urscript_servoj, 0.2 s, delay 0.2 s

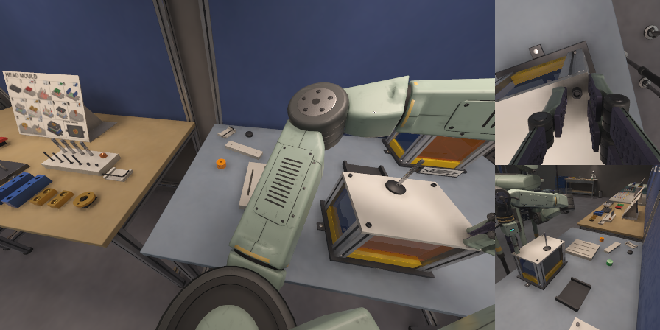R joints 36 115 76 94 64 101 -1, 237 -485 186, 0 0 -100, -71 70 0, 19. Torso joints 619. Base. Camera 235 -22 501, 69 -19 -70, -27 -96 0
servoj([0.6305, 2.0092, 1.3244, 1.6388, 1.1094, 1.7614, -0.0223])
rq_move(214)
set_torso([0.619])
set_base([0.000, 0.000, 0.0000])

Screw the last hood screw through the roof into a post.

servoj([0.6328, 2.0162, 1.3283, 1.6483, 1.1030, 1.7543, -0.9936])
set_base([0.000, 0.000, 0.0002])
